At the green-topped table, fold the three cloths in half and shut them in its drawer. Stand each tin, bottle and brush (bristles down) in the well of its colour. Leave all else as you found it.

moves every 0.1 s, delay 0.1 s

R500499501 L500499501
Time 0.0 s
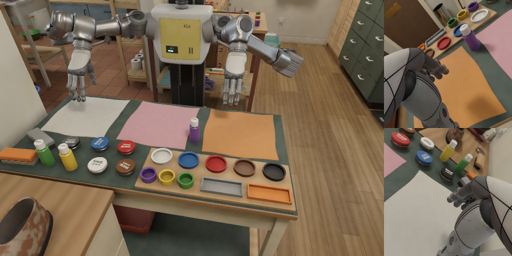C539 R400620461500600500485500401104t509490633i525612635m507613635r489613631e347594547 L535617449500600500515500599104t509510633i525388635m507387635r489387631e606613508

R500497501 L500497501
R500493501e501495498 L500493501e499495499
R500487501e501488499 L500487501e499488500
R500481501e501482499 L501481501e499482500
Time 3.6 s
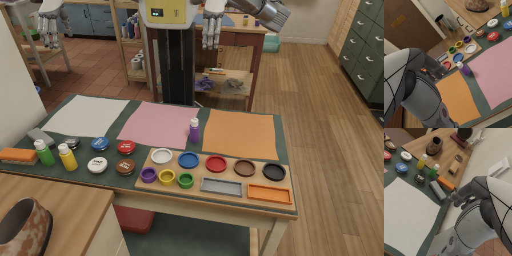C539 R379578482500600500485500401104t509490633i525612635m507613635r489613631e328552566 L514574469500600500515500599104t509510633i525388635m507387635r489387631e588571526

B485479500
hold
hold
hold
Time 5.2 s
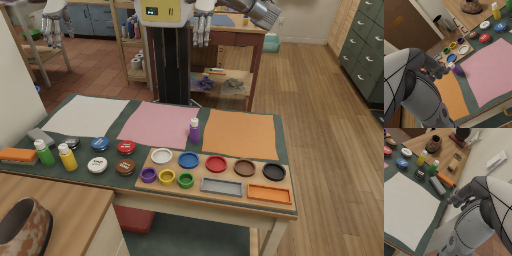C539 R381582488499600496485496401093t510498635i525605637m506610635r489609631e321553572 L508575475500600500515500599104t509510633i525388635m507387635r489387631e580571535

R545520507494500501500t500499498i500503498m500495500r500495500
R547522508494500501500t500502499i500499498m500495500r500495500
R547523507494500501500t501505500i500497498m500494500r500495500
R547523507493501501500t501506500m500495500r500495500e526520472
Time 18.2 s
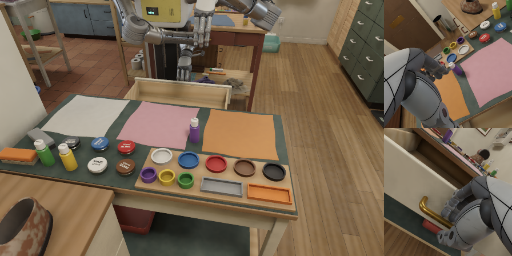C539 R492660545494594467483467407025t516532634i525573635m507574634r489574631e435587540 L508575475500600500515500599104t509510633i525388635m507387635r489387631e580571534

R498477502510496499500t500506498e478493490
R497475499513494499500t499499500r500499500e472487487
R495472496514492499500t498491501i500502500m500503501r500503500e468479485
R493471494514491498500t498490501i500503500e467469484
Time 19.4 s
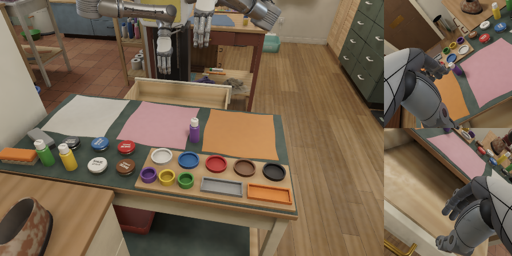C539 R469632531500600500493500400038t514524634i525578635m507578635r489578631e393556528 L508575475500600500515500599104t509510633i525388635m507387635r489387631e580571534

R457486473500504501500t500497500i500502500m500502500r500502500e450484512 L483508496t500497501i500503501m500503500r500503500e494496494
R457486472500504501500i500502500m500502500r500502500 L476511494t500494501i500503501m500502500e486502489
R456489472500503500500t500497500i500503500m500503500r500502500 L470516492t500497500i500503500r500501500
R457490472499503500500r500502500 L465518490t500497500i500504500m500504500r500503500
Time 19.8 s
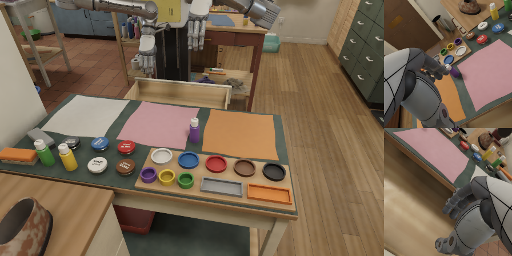C539 R451626519500600500488500401044t514521634i525581635m507581635r489582631e372549533 L502578473500600500515500599101t509507634i525390636m506390635r489389631e577569532

R457492471t500498500r500502500 L461520490t500497499i500503499m500505500r500505500
R457494470500501500500 L460521490i500504500m500505500r500505500
R457496470500501500500t500499500i500501500m500501500 L461521489499501500500t501496500i500504500m500505500r500505500
R458498470 L461521489t501496500i500504500m500505500r500505500
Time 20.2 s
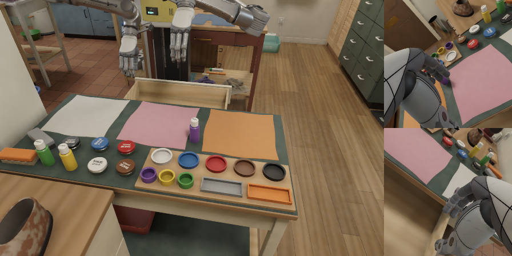C539 R433623506500600500485500401049t513519634i525583635m507583635r489584631e355544541 L487587468500600501515499599090t510502634i525396635m506395635r489394631e565574525

R459499469t500499500r500501500 L462521490t501494500i500505500m500505500r500505500
R459499468 L462521490i500504500m500505500r500505500
R458499469499501500500t500499500i500501500m500501500 L462521489t501494500i500505500m500505500r500505500
R458499469 L462521489i500505500m500505500r500505500
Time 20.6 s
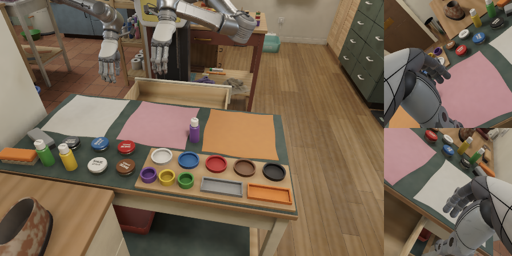C539 R418623494500600500485500401050t513518634i525584635m507584635r489585631e343543549 L472595463501600501516499599080t511497634i525401635m506400635r489399631e551579519

R459499469t500499500r500501500 L462521489t501494500i500505500m500505500r500505500
R459498468 L462521489i500505500m500505500r500505500
R460499469t500499500i500501500m500501500 L463521489499501501500t501495500i500505500m500505500r500505500
R459500469499501500500 L463522489t501495500i500505500m500505500r500505500e466506497
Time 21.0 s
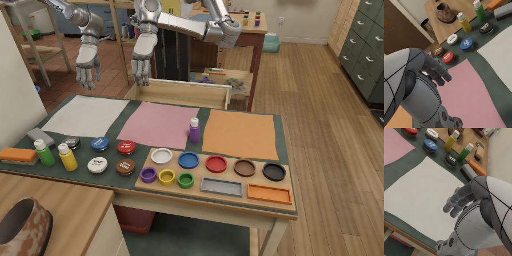C539 R398623478500600500484500401052t513517634i525585635m507585635r489585631e336543555 L454606457501600501516499599066t512490634i525408635m506407635r489407631e536583516

R464501471 L464523489t501495500i500505500m500505500r500505500e464504497
R472504475 L465525490i500502500m500501500r500504500e465506500
R479508479 L466526490t500490500i500506500m500503500e465508502
R484512482 L468528491t500501500i500501500m500501500e465508503
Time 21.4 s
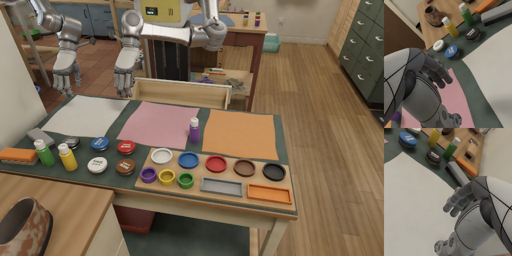C539 R383623467500600500483500401053t513517634i525585635m507586636r489586631e334546556 L440614453501600501517499599056t513485634i525413635m506412635r489412631e521585515

R487514484 L472529491t500495500i500504500m500503500
R490514486 L476526492t499504500i500498500m500501500
R493512489 L481521494
R496508492 L486515496
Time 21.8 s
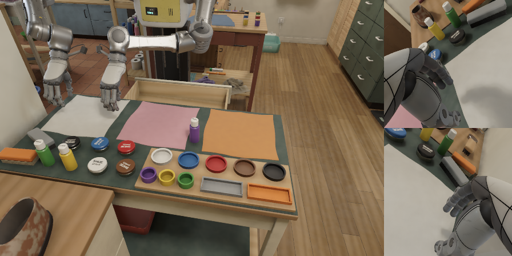C539 R375630458500600500483500401053t513516634i525585635m507586636r489586631e336551554 L425628448501600501517499599049t514480634i525416636m506415635r489414631e508588517

R498504496 L493509498
R500501499 L499503500
hold
L501499501
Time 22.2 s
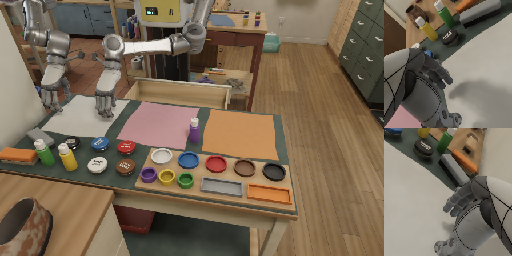C539 R374633455500600500483500401053t513516634i525585635m507586636r489586631e337553553 L421633447500600500517500599053t513484634i525414635m506415635r489414631e503589518

hold
hold
hold
R502499501 L502497502
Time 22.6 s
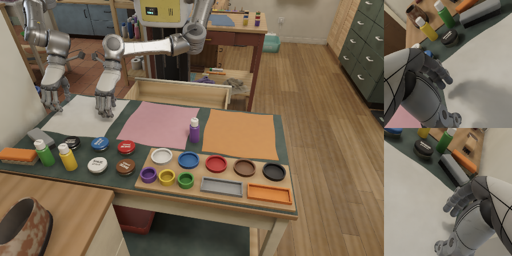C539 R374633455500600500483500401053t513516634i525585635m507586636r489586631e337553553 L421633447500600500517500599053t513484634i525414635m506415635r489414631e503590518

R503499501
hold
hold
hold
R501503501 L501503501
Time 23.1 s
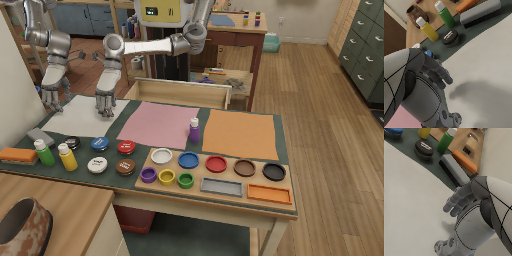C539 R374633455500600500483500401053t513516634i525585635m507586636r489586631e338553553 L421633447500600500517500599053t513484634i525414635m506415635r489414631e503590518

R501507501 L502507501
R501509501 L502510501
R501508501 L501509501
R501506501 L501507501
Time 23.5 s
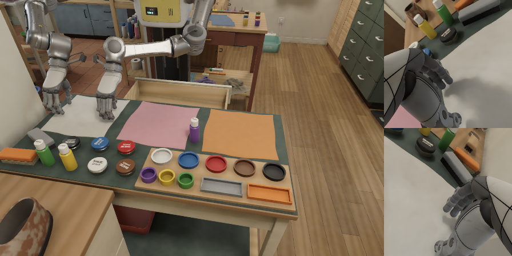C539 R374636455500600500483500401053t513516634i525585635m507586636r489586631e338555552 L421635447500600500517500598053t513484634i525414635m506415635r489414631e503591518

R501505501 L501505501
R501503501 L502503501
R501502502 L501502501
hold
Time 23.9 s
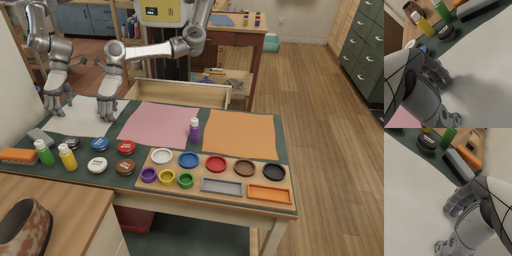C539 R374638455500600500483500401053t513516634i525585635m507586636r489586631e338556552 L421638447500600500517500599053t513484634i525414635m506415635r489414631e502592519

R501500501 Lm500499500
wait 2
Rm499499500 L501500501
R501501501t500502500i500499500m499498500r500498500 L501501501t500498500i500502500m500501500r500502500
Rt500503500m500499500r500496500 Li500501500m500500501r500505500
Rt501511499i500495500m500497500r500495500 Lt501490499i500505499m500502500r500506500
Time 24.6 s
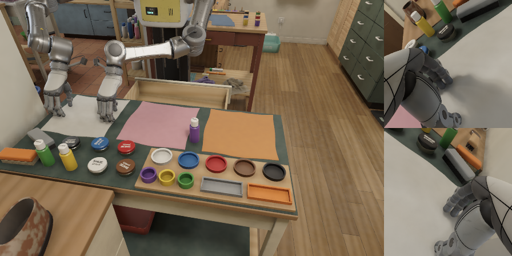C539 R374639455500600499483499401054t513516634i525585635m506586635r489585631e338557552 L421638447500600500517501599053t513484634i524414635m506415635r489414631e502593519

Rt501519497i499491499m500495499 Lt501483498i500510499m500505500
Rt502525495i499488498m500492498r500497500 Lt502477495i499514498m500508498r500503500
Rt502524494i499486498m500489498r500496500 Lt502477494i499514498m500511498r500504500
Rt501517495i499488498m500489499r500495500 Lt501483495i499512498m500512498r500506500
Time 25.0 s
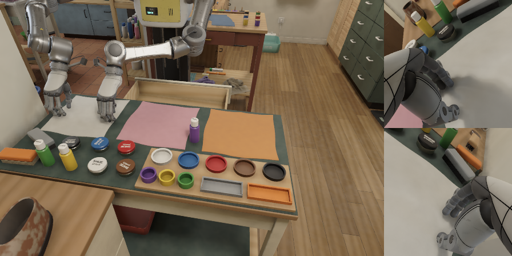C539 R374639455500600499483499401030t516533632i524576634m507583634r489580631e338557552 L421639447500600499517501599031t516467632i524424634m506417635r489420631e502593519

Rt499509497m500490499r500494500 Lt499492498m500509499r500506500
Rt496481506i501507503m500502502r500498500 Lt497518506i501493502m500497502r500501500
Rt496480507i502507503m500501502r500498500 Lt496519507i502492503m500497503r500501500
Rt497485505i501504502m500499502r500497500 Lt497514505i501495502m500501502r500502500
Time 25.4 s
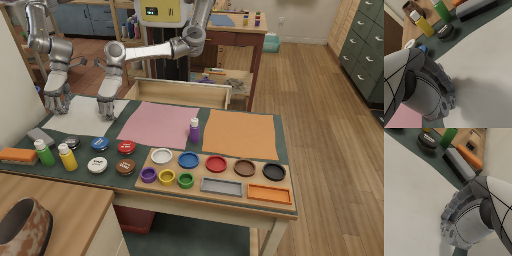C539 R374639455500600499483499401009t518545629i523567633m507574634r489574631e338557552 L421639447500600500517500599009t518456629i523434633m506427633r489426631e502593519

Rt500498501i501500501m500497501r500496500 Lt500502501i501501501r500505500
Rm500495500 Lm500504500
Rt500506499i500498499m500498499r500495500 Lt501491498i500503499m500501499r500504500
Rt501517495i499492497m500495498 Lt502480494i499508497m500504498r500503500
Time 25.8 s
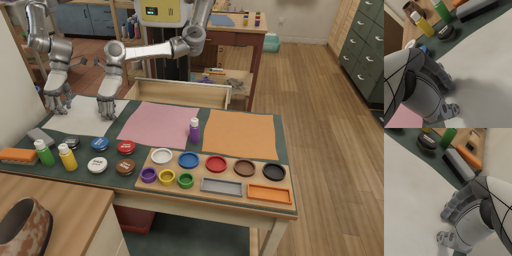C539 R374639455500600499483499401024t515531634i525569635m507573635r489571631e338557552 L421638447500600500517500599024t515469634i525430635m506428635r489430631e502593519

Rt503527490i498487495m499493497 Lt503472490i498513496m500507498
R501500501t503527490i498487496m499493498 Lt502477490i498512496m500507498
Rt501515493m500494498r500499500 Lt500487494i499508497m500506498r500501500
Rt500512495i499491497m500495499r500498500 Lt497517506i501494502m500497502
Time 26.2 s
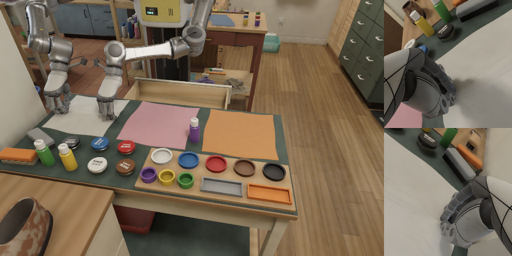C539 R374639455500600500483500401000t519550628i524562633m506568633r489567631e338557552 L421639447500600500517500599000t519448628i524438633m506433633r489432631e502593519

Rt500510496i499490497m500496500r500497500 Lt497515507i501497503m500498503r500504500
Rt499510496m500497500r500497500 Lm500500503
Rt500509496m500497500r500497500 Li501500502m500502502
Rt500511495i499487495m500497499r500497500 Lt500500501i501502501m500504501r500503500
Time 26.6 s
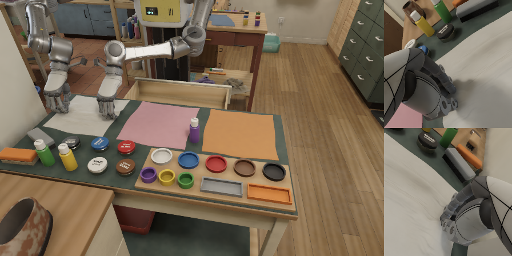C539 R374639455500600499483499401000t520554628i524562634m506563633r489565631e338557552 L421639447500600500517500599009t517460633i524437634m506434634r489435631e502593519

Rt500511495i499486495m500497499 Lt500498500i500503500m500505500
Rt500511495r500498500 Lt501489497i499506498m500503499r500505500
Rt500511495 Lt502479492i498511495m500506497r500505500
Rt500512495i498486495m500497500r500499500 Lt502477490i498512495m500508496
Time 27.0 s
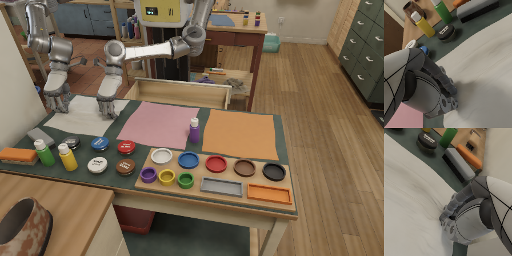C539 R374639455500600499483499401000t520554628i525562634m506561632r489561631e338557552 L421638447500600499517501599003t517458634i525440635m506437636r489439631e502592519

Rt500513494 Lt502478489i498513494m500508496
Rt500514494i497485494m500497499r500499500 Lt498508503i501498501m500497502r500501500
Rt500514493i497484494m500496499r500498500 Lt499505503i500501501m500499503r500504500
Rt501514493 L501500501t499504503i500502501m500500503r500505500
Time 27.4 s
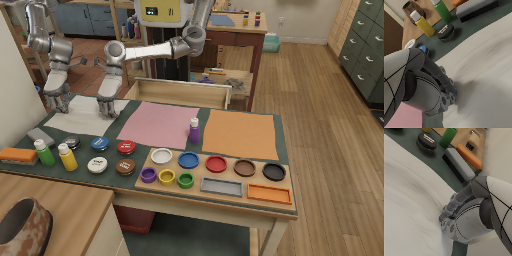C539 R374639455500600499483499401000t520555629i525562635m506559633r489560631e338557552 L421639447500600500517500599000t519451632i525441634m506442633r489443631e502593519

Rt501515493i498483493 Lt500498501i500503501m500503501r500505500
Rt498489505i500498500m500502502r500497500 Lt500497500i500505500m500505500
Rt498491505i500496500m500499502r500495500 Lt501495500i500506499m500505500
Rt498493504i499495500r500495500 Lt501493498i499504498m500502499
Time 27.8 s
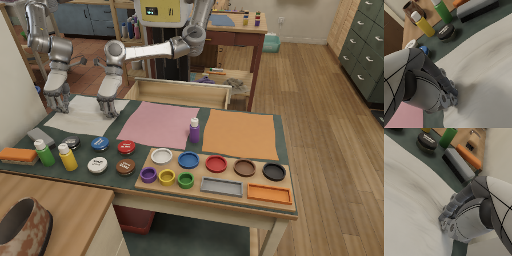C539 R374639455500600499483499401000t519553630i526561635m506559633r489558631e338557552 L421638447500600500517500599000t518455635i525443636m506442636r489448631e502592519

Rt500499502i500495500m500496501r500495500 Lt502481493i497511496m500505497
Rt500502501i500494500m500496501 Lt504470486i496517492m499509495
Rt500503501i500493499m500495500 Lt504468484i496519492m499509496
R501501501501500500500t501504499i499494498m500498499 Lt504469484i496520491
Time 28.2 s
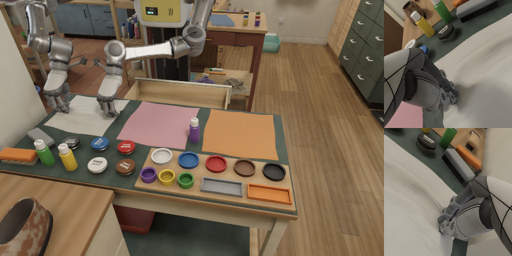C539 R374638455500600499483499401000t518547635i526558636m506556636r489552632e338557552 L421638447500600500517500598000t518452634i525444636m506446634r489449631e502593519

R501502501t502516494i497489496m500495497 Lt504469485
Rt503528488i495483493m499492496 Lt504470485
Rt504533484i494480491m499490495 Lt504470485
Rt504532484 Lt504470485
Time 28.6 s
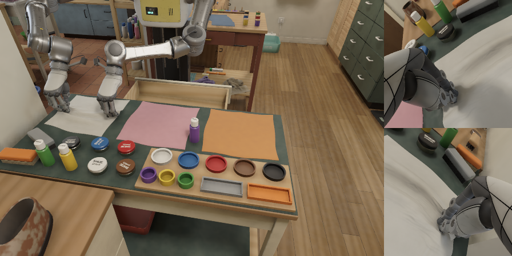C539 R374638455500600500483500401000t518549635i526555636m506553635r489551631e339557552 L421638447500600500517500598000t518451634i525444636m506449634r489449631e502593519

R501501501t504531484 Lt504470485
Rt503530485 Lt504470485
Rt503530485 Lt504470485
Rt503530485 Lt504470485
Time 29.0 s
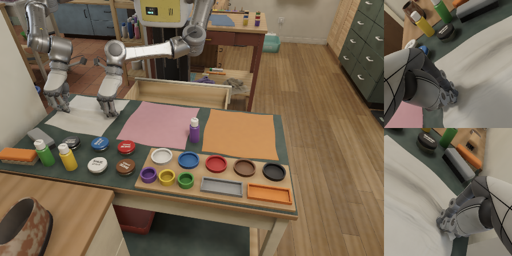C539 R374638455500600500483500401000t519551634i527555636m506552634r489551631e339557552 L421638447500600500517500598000t518451634i525444636m506449633r489449631e502593519

Rt503530485 Lt504470485
Rt503530485 Lt504470485
Rt503529485 Lt504470485
Rt503529485 Lt504470485
Rt503529485 Lt504470485
Rt503529485 Lt504470485
Rt503529485 Lt504470485
Rt503529485 Lt504470485
Rt503529485 Lt504470485
Rt503529485 Lt504470485
Rt503529485 Lt504470485
Rt503529485 Lt504470485
Rt503529485 Lt504470485
Rt503529485 Lt504470485
Rt503529485 Lt504470485
Rt503529485 Lt504470485
Rt503529485 Lt504470485
Rt503529485 Lt504470485
Rt503529485 Lt504470485
Rt503529485 Lt504470485
Rt503529485 Lt504470485
Rt503529485 Lt504470485
Rt503529485 Lt504470485
Rt503529485 Lt504470485
Rt503529485 Lt504470485
Rt503529485 Lt504470485
Rt503529485 Lt504470485
Rt503529485 Lt504470485
Rt503529485 Lt504470485
Rt503529485 Lt504470485
Rt503529485 Lt504470485
Rt503529485 Lt504470485
Rt503529485 Lt504470485
Rt503529485 Lt504470485
Rt503529485 Lt504470485
Rt503529485 Lt504470485
Rt503529485 Lt504470485
Rt503529485 Lt504470485
Rt503529485 Lt504470485
Rt503529485 Lt504470485
Rt503529485 Lt504470485
Rt503529485 Lt504470485
R502500501t503527487i493482492m500495497r500501500 L501500500t503473487i496518492m500504498r500499500
R502499501t501513494i496490496m500502500r500505500 L501499500t501486493i498509496m500498499r499495500
R501497501t500501499i496495498m500503501r500504500 L501497501t500499499i498503498m501496501
R501495501499500500500t498491500i497503499m500509502r500507500 L501495502499500500500t498510501i497495500m501491502r500492500
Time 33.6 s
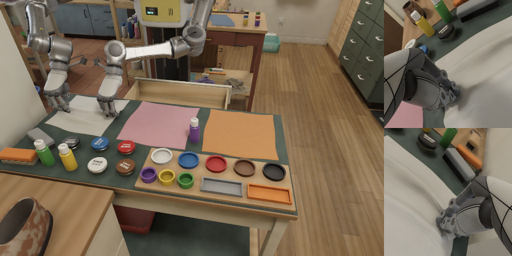C539 R374638455500600500483500401000t519551634i528555636m506550633r489552631e338557552 L421639447500600500517500599000t519449633i529445636m506448633r489447631e502593519

R501494502t499494501i497498499m500504502r500501500 L501494502t499507501i499500499m501496502r500497500
R502493503499500500500t499493501i499502500m501507502r500504500 L502494503499500500500t499508501i500497500m500494502r500495500
R501494504498500500500i499500500r500502500 L502494504499500500500t499503500i499498500m500498500r500498500
R501495505t499495500i500504499m500506500r500505500 L502495504498500500500t499505500i499495500m500495500r500495500
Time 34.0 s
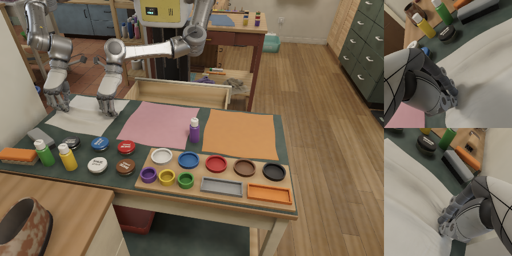C539 R374637456500600499483499401000t517544635i525557636m506556635r489557631e338556553 L421637447500600499517501598000t517457634i526442636m507442635r488441631e503592519

R502496505t500499500i500501499m500502500r500501500 L501495505t500502500i499498500m500498500r500498500
R502497505t499496500i500504500m500504500r500504500 L501497505t499505500i500495500m500495500r500496500
R502498504t500498500i500502500m500501500r500502500 L501498504t500502500i500498500m500498500r500498500
R502498504t499495499i500505500m500505500r500505500 L502499503t499505500i500495500m500495500r500495500
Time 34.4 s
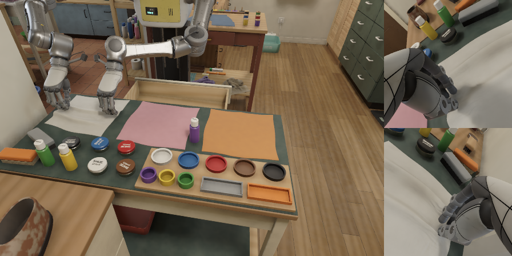C539 R375635457500600498483498401004t517541635i525560635m507561635r489561631e336554554 L421635449500600497517503598008t517462634i525437636m507437635r488437631e505593519

Rt500499500i500502500m500501500r500501500 L502499503t500502500i500498500m500498500r500498500
R501499503t499496500i500505500m500504500r500504500 L502499503t499504500i500496500m500496500r500495500
Rt499494500i500506500m500506500r500506500 Lt499506500i500494500m500494500r500493500
Rt498491500i500509500m500510500r500510500 Lt498509500i500491500m500491500r500491500
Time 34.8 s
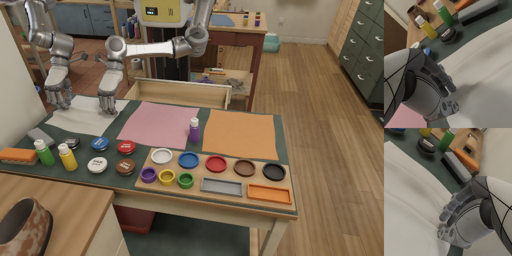C539 R375635458500600498483498401011t516537635i525564635m507564635r489565631e336554554 L422635450500600497517503598016t516466634i525433636m507433635r488432631e505593519

Rt498489499i500511500m500511500r500510500 Lt498511500i500489500m500489500r500490500
Rt498489500i500511500m500511500r500511500 Lt498511500i500489500m500489500r500489500
Rt498489500i500511500m500511500r500511500 Lt498511500i500489500m500489500r500489500
Rt498489500i500511500m500511500r500511500 Lt498511500i500489500m500489500r500489500
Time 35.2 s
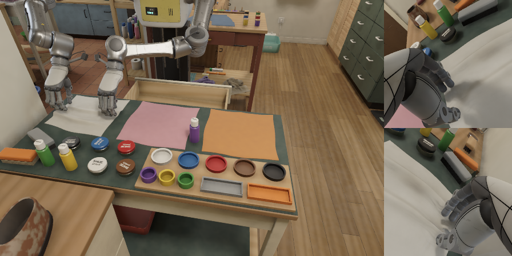C539 R375635458500600498483498401036t514525634i525577635m507577635r489577631e336554555 L422635450500600497517503598041t514478634i525421636m507421635r488420631e505593519

Rt498489500i500511500m500511500r500511500 Lt498511500i500490500m500490500r500490500
Rt498490500i500509500m500509500r500509500 Li500493500
Ri500506500
hold
